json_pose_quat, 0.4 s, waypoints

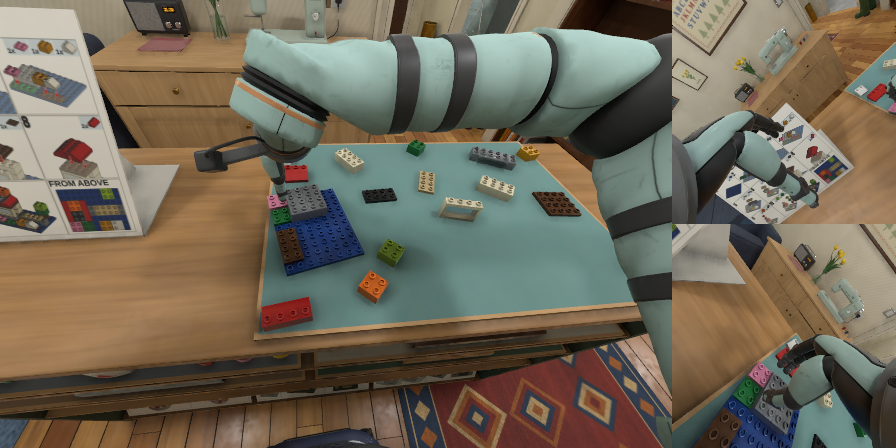R 556 23 80, 0 0 -100, 98 18 0, 34, tips 13 16 105, 17 63 106, 4 63 105. L 503 278 332, 0 0 -100, -100 0 0, 81, tips 13 10 103, 18 -89 104, 3 -90 105. Base. Head -9 32. Camera 252 -12 345, 62 -13 -77, -14 -99 5
{"right": {"position": [0.556, 0.023, 0.080], "rotation": [0.001, -0.641, -0.768, 0.001], "gripper": 0.034, "thumb": [0.013, 0.016, 0.105], "index": [0.017, 0.063, 0.106], "middle": [0.004, 0.063, 0.105]}, "left": {"position": [0.503, 0.278, 0.332], "rotation": [0.001, 0.707, -0.707, 0.000], "gripper": 0.081, "thumb": [0.013, 0.010, 0.103], "index": [0.018, -0.089, 0.104], "middle": [0.003, -0.090, 0.105]}, "base": [0.000, 0.000, 0.000], "head": [-0.149, 0.551]}

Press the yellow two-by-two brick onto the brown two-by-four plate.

{"right": {"position": [0.590, -0.116, 0.082], "rotation": [0.000, -0.771, -0.636, 0.001], "gripper": 0.045, "thumb": [0.013, 0.010, 0.105], "index": [0.017, 0.068, 0.106], "middle": [0.004, 0.069, 0.105]}}
